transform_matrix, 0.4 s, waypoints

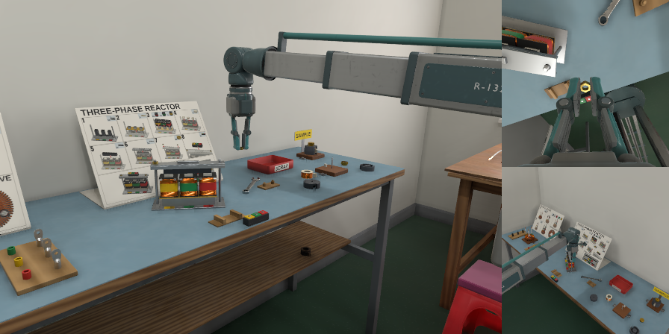R 811 87 174, 0 -1 -100, -35 -93 1, 12. Base. Camera 43 772 384, 70 -66 -26, -68 -73 1
matrix: 0.935 -0.355 -0.002 0.811 -0.355 -0.935 -0.008 0.087 0.001 0.008 -1.000 0.174; gripper: 0.012
base: 0.000 0.000 0.000

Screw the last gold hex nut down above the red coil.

matrix: 0.985 -0.175 0.005 0.845 -0.175 -0.985 -0.002 0.138 0.005 0.001 -1.000 0.158; gripper: 0.000
base: -0.001 0.000 0.000
